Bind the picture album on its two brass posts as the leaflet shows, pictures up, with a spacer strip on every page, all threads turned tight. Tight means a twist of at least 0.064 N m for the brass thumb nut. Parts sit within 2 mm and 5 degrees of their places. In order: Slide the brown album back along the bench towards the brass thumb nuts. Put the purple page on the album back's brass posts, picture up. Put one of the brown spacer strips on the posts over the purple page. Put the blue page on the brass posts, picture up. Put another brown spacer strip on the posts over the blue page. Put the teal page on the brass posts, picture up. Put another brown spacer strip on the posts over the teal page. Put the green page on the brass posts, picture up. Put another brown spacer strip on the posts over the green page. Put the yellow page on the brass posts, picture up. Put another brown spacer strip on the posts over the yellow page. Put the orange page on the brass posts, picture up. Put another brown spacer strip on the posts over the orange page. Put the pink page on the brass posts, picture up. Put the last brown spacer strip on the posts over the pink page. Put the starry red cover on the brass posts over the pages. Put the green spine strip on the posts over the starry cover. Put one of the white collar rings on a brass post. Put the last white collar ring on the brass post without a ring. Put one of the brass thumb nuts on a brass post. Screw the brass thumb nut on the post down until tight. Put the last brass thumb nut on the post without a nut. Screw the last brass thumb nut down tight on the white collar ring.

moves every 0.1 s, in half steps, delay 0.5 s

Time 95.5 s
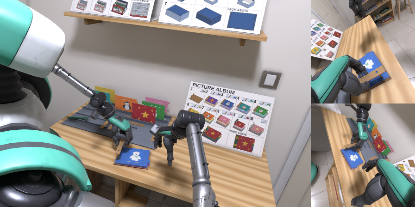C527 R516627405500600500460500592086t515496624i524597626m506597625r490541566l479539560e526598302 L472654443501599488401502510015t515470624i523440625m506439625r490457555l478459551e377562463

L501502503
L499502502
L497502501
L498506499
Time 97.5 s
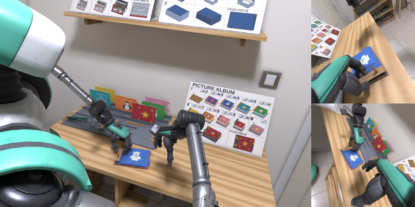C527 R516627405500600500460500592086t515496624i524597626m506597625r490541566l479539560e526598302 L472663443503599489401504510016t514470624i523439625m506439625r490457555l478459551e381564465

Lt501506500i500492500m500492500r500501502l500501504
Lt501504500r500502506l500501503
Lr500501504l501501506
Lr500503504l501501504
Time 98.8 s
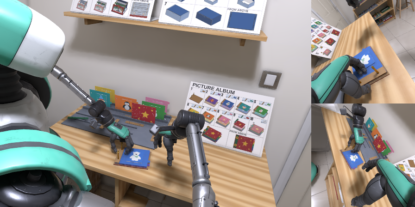C527 R516627405500600500460500592086t516496624i524597626m506597625r490541566l479539560e526598302 L472663443504599489401505509034t515478624i523429625m506429625r490461564l479461559e381565464

L499450497
L500466496r500500498
L501482498
Le498500499
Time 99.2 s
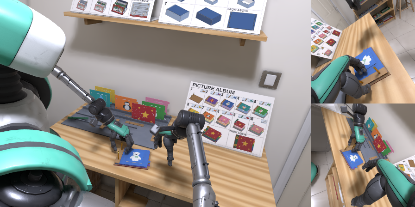C527 R516627405500600500460500592086t515496624i524597626m506597625r490541566l479539560e526598302 L472660443503599489401504509034t515478624i523429625m506429625r490459569l479461560e379564464

hold
hold
L499486502
L500468500
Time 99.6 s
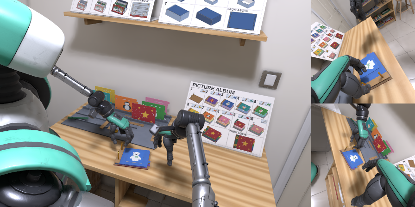C527 R516627405500600500460500592086t516496624i524597626m506597625r490541566l479539560e526598302 L471651443504599490401505510034t515478624i523429625m506429625r490459567l479461560e373564462

L500448500
L500436500
L500442500
L501460498498500499500
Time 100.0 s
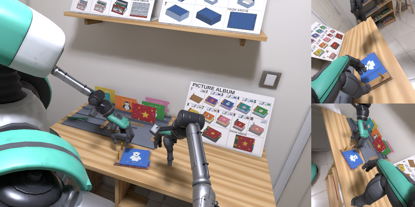C527 R516627405500600500460500592086t515496624i524597626m506597625r490541566l479539560e526598302 L472650443503599490401504510034t515478624i523429625m506429625r490459566l479461560e373564462

L500480500
hold
hold
hold
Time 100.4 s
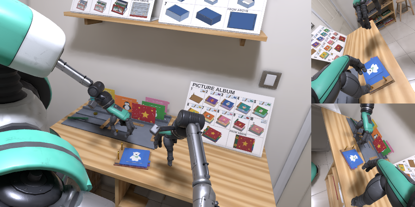C527 R516627405500600500460500592086t516496624i524597626m506597625r490541566l479539560e526598302 L472639443503599490401504510034t515478624i523429625m506429625r490459566l479461560e373552460

hold
hold
L495498504
L493498508502498501500e490504497
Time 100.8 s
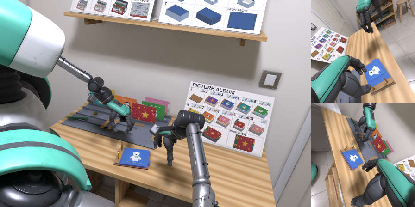C527 R516627405500600500460500592086t515496624i524597626m506597625r490541566l479539560e526598302 L471635443504599489401505510034t515478624i523429625m506429625r490459566l479461560e372549458

L491498511502496501500e481516496
L491498511500494500500e477524496
L491498511e475526495
L493498508500496500500e477530496
L495500504e483534497
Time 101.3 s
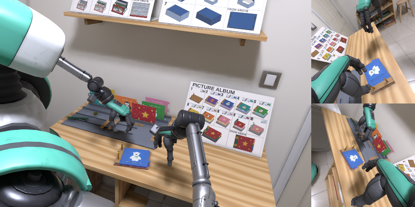C527 R516627405500600500460500592086t516496624i524597626m506597625r490541566l479539560e526598302 L471635444503599489401504509034t515478624i523429625m506429625r490459566l479461560e372549458

L498500499e485536498
L501502494497502501500e490538501
L506502490e498532503
L509502489500504500500e500528504
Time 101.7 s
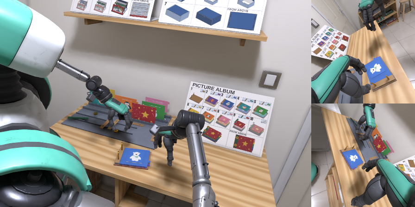C527 R516627405500600500460500592086t515496624i524597626m506597625r490541566l479539560e526598302 L469635446504599490400505506034t515478624i523429625m506429625r490459566l479461560e367553457

L509502489502504501500e504528505
L508500491502504501500e504524505
L505500491500504500500
L503498495
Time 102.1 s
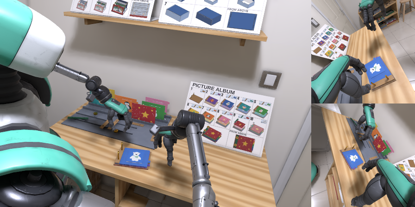C527 R516627405500600500460500592086t515496624i524597626m506597625r490541566l479539560e526598302 L469635446504599489400505506034t515478624i523429625m506429625r490459566l479461560e364561457

L502500497
hold
hold
L493498517500494500500
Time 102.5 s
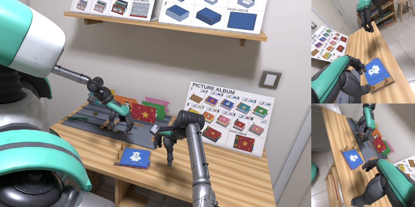C527 R516627405500600500460500592086t516496624i524597626m506597625r490541566l479539560e526598302 L471635444503599489400504509034t515478624i523429625m506429625r490459566l479461560e364567458

L485496540498486499500t500496500i500504500m500504500
L475492569498476496500
L466490593496466495500t500496500i500504500m500504500
L459490608495460493500t499500500i500499500m501500500
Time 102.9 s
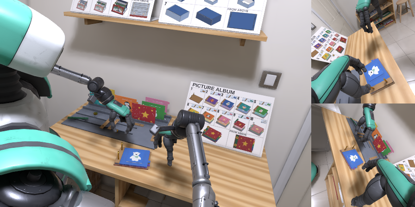C527 R516627405500600500460500592086t516496624i524597626m506597625r490541566l479539560e526598302 L471635443504599489401505509034t515478624i523429625m506429625r490459566l479461560e365567458

L457490613495458493500t500495499i500502499m500502499r500500499l500500499
L458488614495458493500t500499500i500501500m500502500r499500500l500499500
L458488614494458494500t500497500m500501500
L458488614494458494500t501492498i500503499m500504499r500500498l500500499
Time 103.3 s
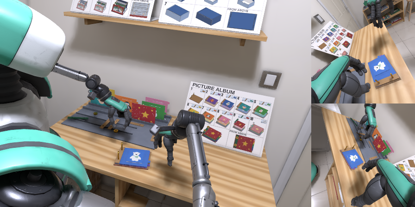C527 R516627405500600500460500592086t516496624i524597626m506597625r490541566l479539560e526598302 L468634454507599488400506496027t515475624i523432625m506432625r490459566l479461560e362563456

L457490613495458493500t500501500i500499500m500500501r501500500l500501500
L459490613497456494500t500496499i500502500m500502500r500500499
L459490613496456495500t499504501i500499501m500499501r500500501
L459490613496458495500t500499500m500501499
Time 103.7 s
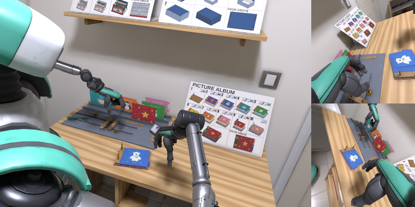C527 R516627405500600500460500592086t516496624i524597626m506597625r490541566l479539560e526598302 L460632478516598487407510465023t515472624i523434625m506434625r490459566l479461559e356557451

L459490613497458494500t500503501m500499500
L459498610497458494500
L459508608497458494500
L463518606496458495500
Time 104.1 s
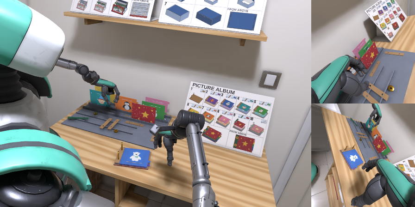C527 R516627405500600500460500592086t516496624i524597626m506597625r490541566l479539560e526598302 L452630503524597489423512437018t515468623i523435625m506436625r490460565l478461559e356556450

L465524598496462495500
L474522575498472496500
L482516547499480497500
L492508523
